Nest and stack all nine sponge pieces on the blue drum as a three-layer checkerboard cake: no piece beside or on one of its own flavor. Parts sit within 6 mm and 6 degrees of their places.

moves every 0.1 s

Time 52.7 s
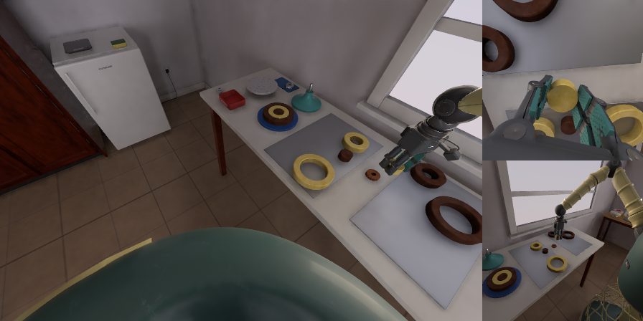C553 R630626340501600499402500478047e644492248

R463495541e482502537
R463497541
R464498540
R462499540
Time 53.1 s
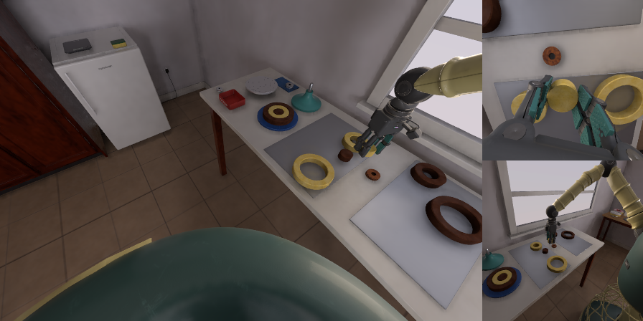C553 R612624360500600499402500478047e635492265

R462499540e479507537
R463499541e480510535
R465500541
R465501542
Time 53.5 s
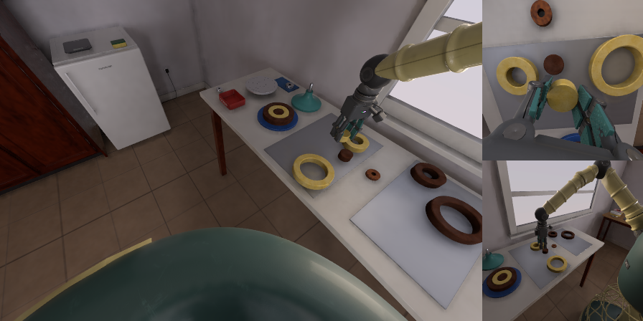C553 R596624378500600499402500478047e624496282

R466500542
R467501541
R467501539e477516531
R465501539
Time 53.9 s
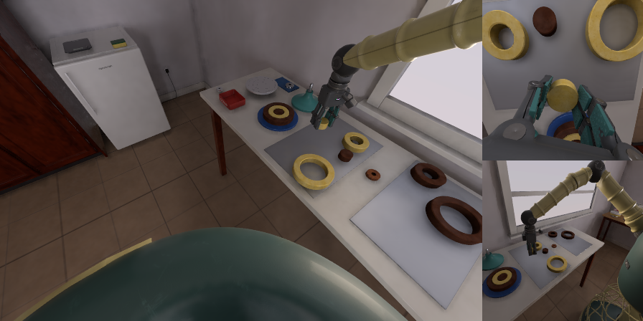C553 R581624395500600499402500478047e613502297

R464500540
R463501540
R464502539e472521528
R465503539
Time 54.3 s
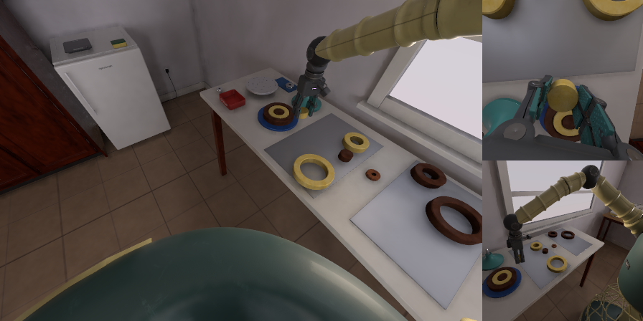C553 R568625411500600499403500478047e600511310

R466504539
R467506537
R470507533
R476509527
